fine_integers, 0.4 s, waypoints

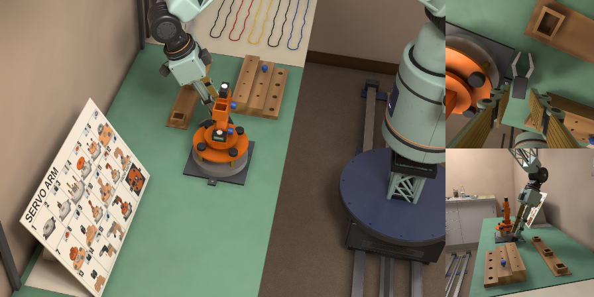R 690 371 85, -43 -12 -90, 25 -97 1, 40. Base. Camera 426 1780 1339, 12 -70 -71, -98 -20 4
69046,37066,8549,29759,3720,-6948,4000,0,0,0

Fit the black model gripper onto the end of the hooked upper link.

67905,36845,5994,29762,3750,-6794,4000,9,19,3
